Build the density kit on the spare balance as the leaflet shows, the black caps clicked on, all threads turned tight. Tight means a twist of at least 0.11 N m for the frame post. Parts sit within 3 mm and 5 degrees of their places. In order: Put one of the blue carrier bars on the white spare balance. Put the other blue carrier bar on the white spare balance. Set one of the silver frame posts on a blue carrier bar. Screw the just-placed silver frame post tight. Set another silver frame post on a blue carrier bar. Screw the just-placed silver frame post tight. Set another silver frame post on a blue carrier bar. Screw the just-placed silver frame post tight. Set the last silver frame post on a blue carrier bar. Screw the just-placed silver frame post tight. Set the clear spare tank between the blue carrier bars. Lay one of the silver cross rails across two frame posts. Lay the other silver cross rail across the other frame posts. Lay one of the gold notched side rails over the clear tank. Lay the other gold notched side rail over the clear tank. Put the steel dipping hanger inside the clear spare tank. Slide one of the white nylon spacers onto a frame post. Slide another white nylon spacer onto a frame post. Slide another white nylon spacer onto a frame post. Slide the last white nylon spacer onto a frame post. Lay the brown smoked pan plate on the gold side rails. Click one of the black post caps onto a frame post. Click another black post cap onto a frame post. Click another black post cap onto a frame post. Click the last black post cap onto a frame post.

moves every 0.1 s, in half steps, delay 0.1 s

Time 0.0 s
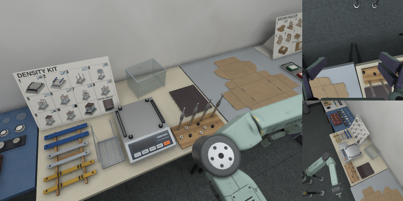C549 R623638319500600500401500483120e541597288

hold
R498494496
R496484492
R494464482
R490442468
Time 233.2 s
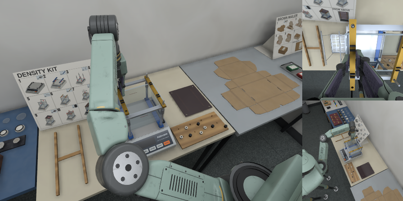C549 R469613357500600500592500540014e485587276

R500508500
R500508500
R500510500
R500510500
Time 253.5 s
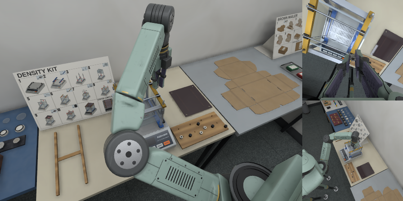C549 R500607364501600500567499574012e486588286

R378502529e508494519
R378502529e510496529
R392504525e512496536
R408504520e514498537
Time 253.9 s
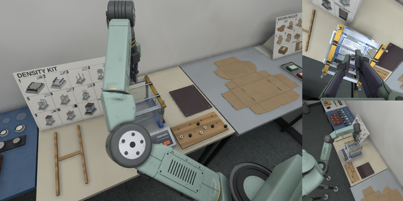C549 R478607370502600500567499574012e488587290

R436508515
R464512509
R483510504
hold
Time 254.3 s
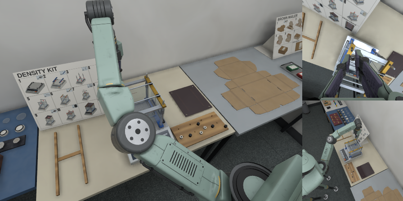C549 R463609373500600500567500574012e489588297

hold
hold
R499502502
R497504503
R495504506
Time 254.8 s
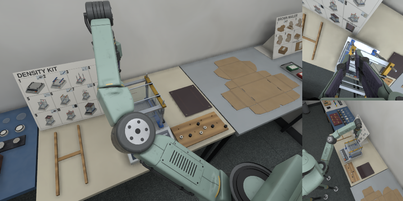C549 R462609373500600500567500574012e489588297

R495504506
R496506505
R497506503
R500506500
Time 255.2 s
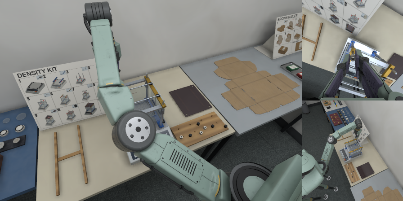C549 R462610374500600500567500574012e490588298

R500504500
R500504500
R500508500
R500510500
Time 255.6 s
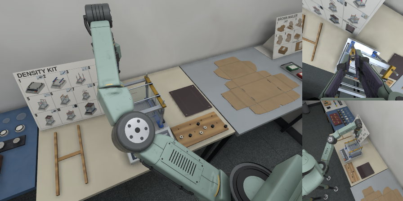C549 R461611374500600500567500574012e489589298

R500510500
R500510500
R500510500
R500510500
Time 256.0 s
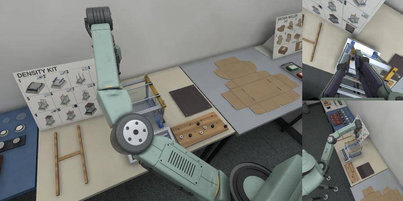C549 R461614374500600500567500574012e488590296

R500510500
R500510500
R500510500
R500508500
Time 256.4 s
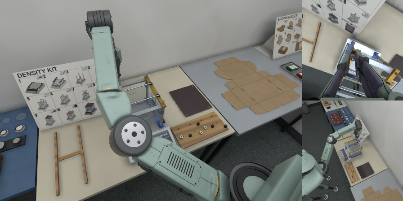C549 R461616374500600500567500574012e487591296

R500506500
R500504500
R500504500
R500504500
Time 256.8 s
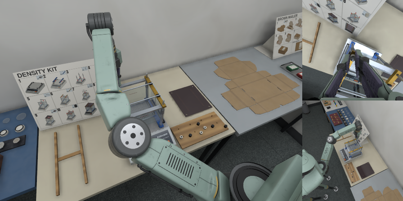C549 R461617374500600500567500574012e487592295

hold
hold
R500502500500500500514
hold
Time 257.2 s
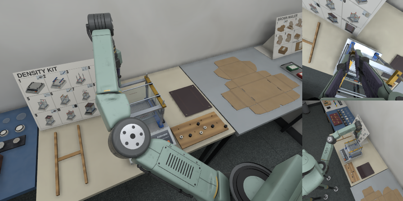C549 R461617374500600500567500574012e487592295

hold
hold
hold
hold
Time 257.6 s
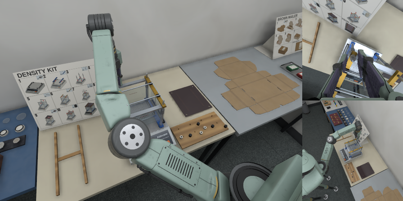C549 R461618374500600500567500574026e487592295

R500498500
R500488500
R500476500
R504464498
R513462497
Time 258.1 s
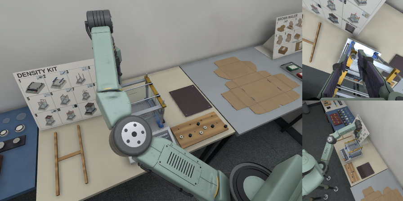C549 R461614374500600500567500574026e488591296

R533472491
R560484484
R584492476
R602496473
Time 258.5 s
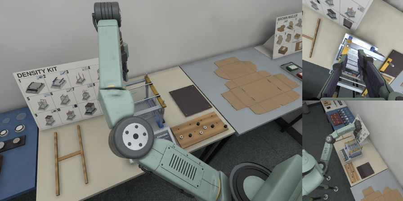C549 R471609372500600500567500574026e489587293

R608500472
R609502471
R611500469
R612500470
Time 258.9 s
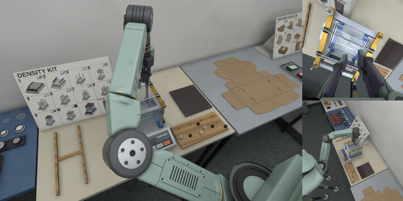C549 R495609365499600501567500574026e487585284

R612506470
R612512470
R604524471
R602540473e498504506
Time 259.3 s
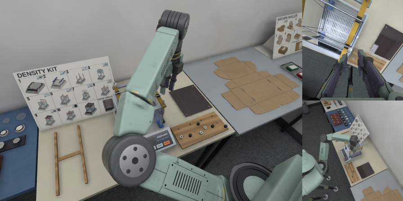C549 R519611359499600501567500574026e489582280

R597556476e484532526
R589570477e483536530
R579582479
R573588480e487536531
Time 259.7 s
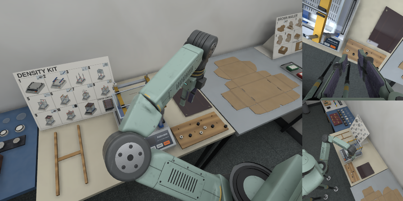C549 R541626353499600500567500574026e487586284

R566590482e486552545
R565592484e493540543
R565590484e503524541
R566590482e500544557
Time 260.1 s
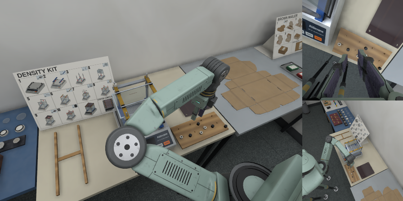C549 R556646349499600500567500574026e485594293

R554582485e500552557
R539574490e503536541
R524554493
R510530498
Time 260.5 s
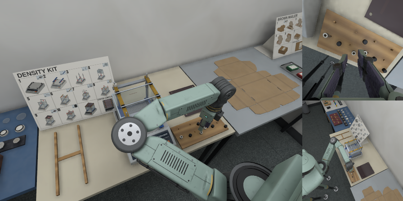C549 R564661347500600500567500574026e485601302

R503514500
hold
hold
hold
R498508499
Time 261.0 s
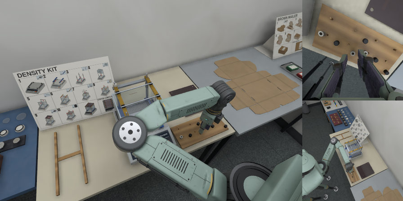C549 R565664347500600500567500574026e486602303

R500520500
R500532500
R501536498
R501530498
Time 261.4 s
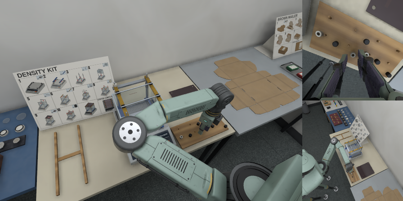C549 R565669347500600500567500574026e485605304

R502520501
R500510500
hold
R500500500
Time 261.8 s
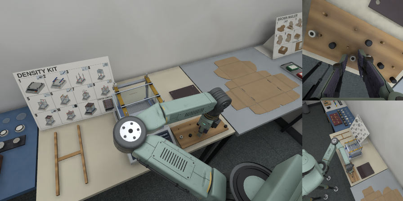C549 R565673347500600500567500574026e485606305

R500500500499502502474
hold
R500500500500500500500
hold
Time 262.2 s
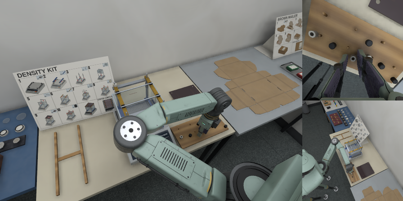C549 R565673346499600500568501573017e485606305

hold
hold
hold
hold
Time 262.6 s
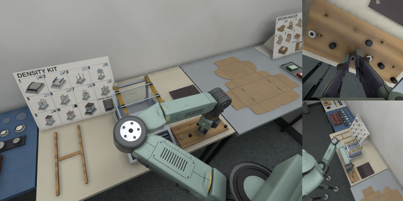C549 R565673347500600500568500574012e485606305

hold
hold
R500486500
R497470500
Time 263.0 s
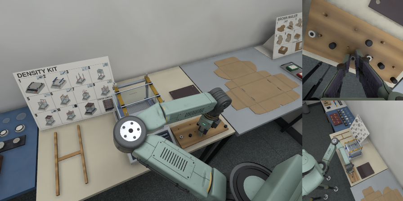C549 R565673346500600500568500574012e485606305

R486448499
R468428495e489486460
R447414492
R431408490
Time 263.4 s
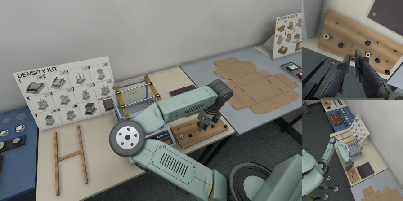C549 R558657346500600501568500574012e483602296

R425408488
R425408488
R423406486e493492445
R425410488e501474442
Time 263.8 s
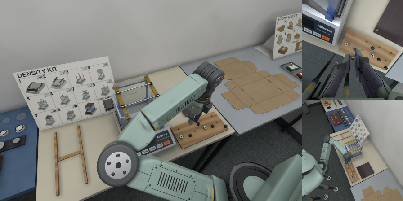C549 R544639343500600501568499574012e481599284

R422410488e509458435
R421410487e509468448
R415420487e510476454
R406432485e513470446
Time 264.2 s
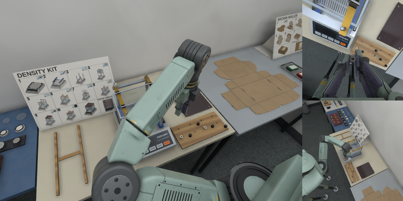C549 R527619340500600500568499574012e482594271

R395444483e516472443
R387458483e516478446
R385478483e507496457
R386490481e502502466
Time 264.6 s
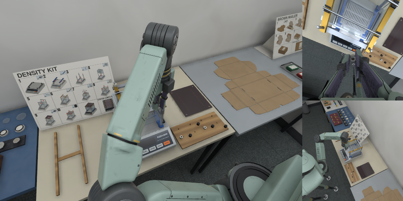C549 R501608336501600500568500574012e485589258

R395498483e504500473
R411502486e505500478
R440508492e500504487
R467512496e498506493
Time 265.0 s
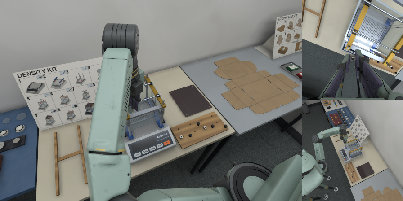C549 R482608333500600500568500574012e485589253

R486510499
R496504499500500500500
hold
hold
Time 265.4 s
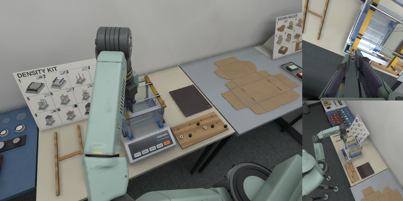C549 R480609333500600500568500574012e485590253

hold
R497502503
R496504505
R495506506
R493508505
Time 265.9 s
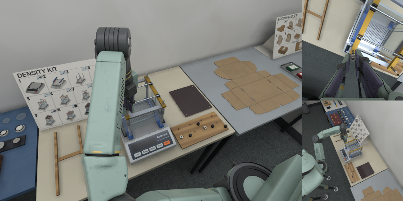C549 R479609333500600500568500574012e485590253

R495506503
R499504502
R502504501
R500506500
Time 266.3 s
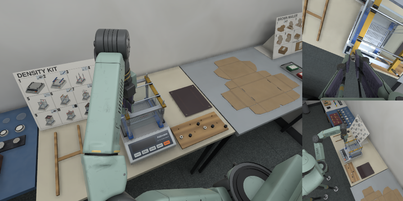C549 R479611334500600500568500574012e484591254

R500508500
R500508500
R500508500
R500510500
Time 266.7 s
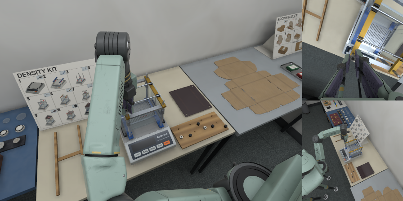C549 R479613334500600500568500574012e484592253

R500510500
R500510500
R500510500
R500510500
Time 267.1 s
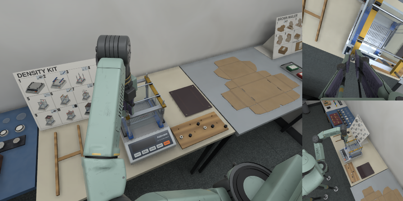C549 R479615334500600500568500574012e484593253

R500510500e502498494
R500510500e506490489
R500508500e509486489
R500504500e508488491
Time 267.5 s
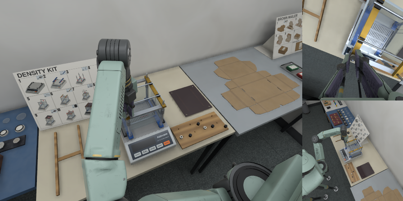C549 R479617334500600500568500573012e485591251

R500504500e505494494
R500504500
hold
hold
R500502500500500500514
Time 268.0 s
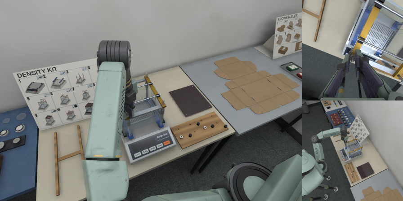C549 R479618334500600500568500574012e485590250

hold
hold
hold
hold
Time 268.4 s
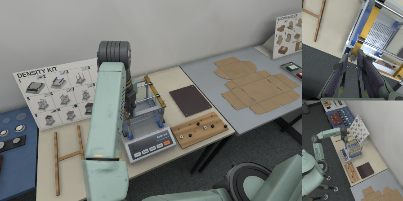C549 R479618334500600500568500574026e485590250

hold
R500494500500502500500
R500482500500508500500
R503470500500514500500
R504462501500520500500
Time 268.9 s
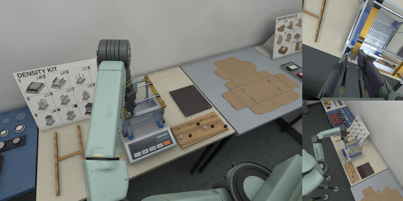C549 R479615334500600500571500571026e486589251

R520466504500526500500
R545478506500532500500
R572490507500538500500
R593496509500546500500
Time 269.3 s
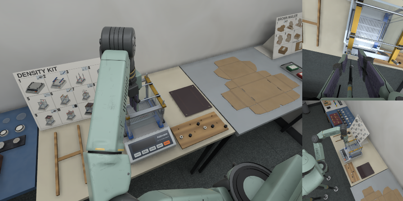C549 R486609335500600500584500554026e486588254

R608506511500552500500
R608518511498556499500
R605536511498560499500
R598554510500562497500
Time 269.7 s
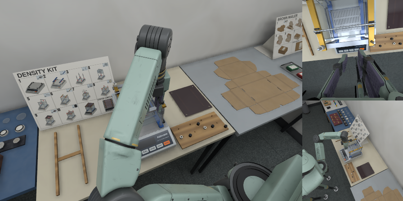C549 R506610337499600500598501522026e485589258

R585570510500562497500e485528531
R570586509500560497500e488524521
R557596506500556497500
R547604505501554498500
